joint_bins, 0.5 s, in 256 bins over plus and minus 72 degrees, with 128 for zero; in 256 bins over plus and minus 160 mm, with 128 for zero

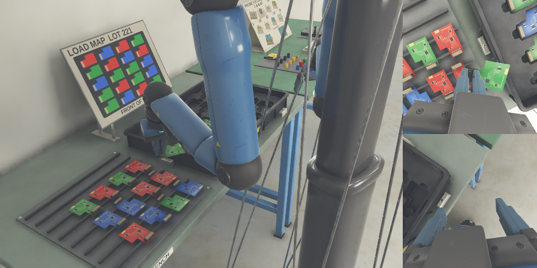R joints 51 -11 121 10 -86 -23, 341 -474 114, 39 -20 -90, -45 -89 0, 94. L joints 0 -19 127 6 -90 -17, 379 193 103, 30 -10 -95, -31 -95 0, 10. Torso joints 799. Base. Camera -479 665 729, 69 -51 -51, -62 -79 -4

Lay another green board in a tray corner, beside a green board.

128 128 128 128 128 128 255 69 134 123 99 125 215 0 128 128 128 128
